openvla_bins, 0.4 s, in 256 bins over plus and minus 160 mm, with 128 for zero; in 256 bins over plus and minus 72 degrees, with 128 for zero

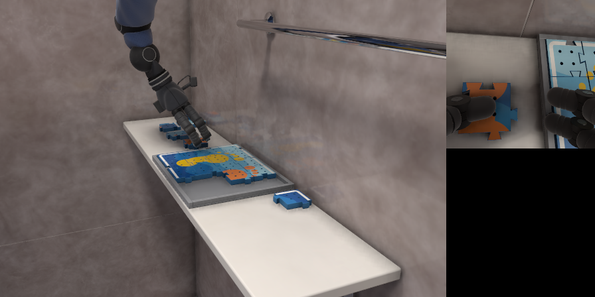R -65 -23 1211, 51 80 30, 29 16 -94, 52, tips 0 -38 162, 15 36 163, -15 37 164. Base. Camera 403, 0 -94 -33

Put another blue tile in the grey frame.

118 126 123 128 128 128 92 128 127 128 128 128 128 128 128 128 128 128 128
